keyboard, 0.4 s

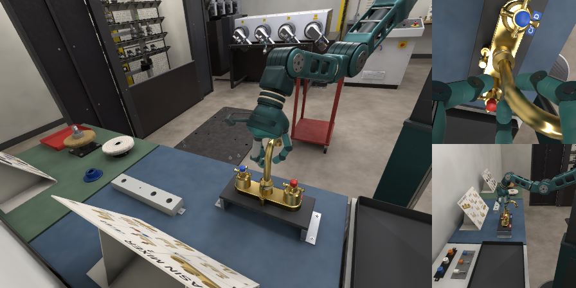R 101 354 457, 3 100 7, 67 -7 73, 28, tips 0 -22 152, 20 12 152, -19 11 152. Base. Camera 568, -6 54 84, 99 10 0

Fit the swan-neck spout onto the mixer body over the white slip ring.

> a20 r58 s30 k3 j1 z32 thumb 0 -10 0 index 6 4 0 middle -7 4 0
